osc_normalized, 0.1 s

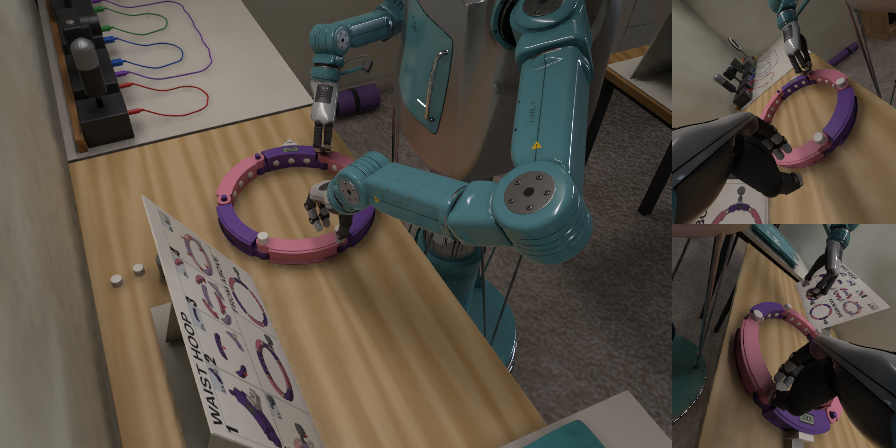R 276 -142 64, 2 -2 -100, 45 90 -1, 13, tips 15 33 124, 21 60 125, 4 62 125. L 350 174 118, 0 0 -100, -37 93 0, 32, tips 15 -23 124, 22 -70 126, 4 -71 126. Base. Camera 555 922 897, -20 -68 -70, -96 27 0

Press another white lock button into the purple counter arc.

[0.001, 0.002, -0.008, 0.000, 0.000, 0.000, 1.00, 0.000, 0.000, 0.000, 0.000, 0.000, 0.000, 0.000, 0.000, 0.000, 0.000, 0.000, 0.000, 0.000, 0.000, 0.000, 0.32, 0.000, 0.000, 0.000, 0.000, 0.000, 0.000, 0.000, 0.000, 0.000, 0.000, 0.000, 0.000]
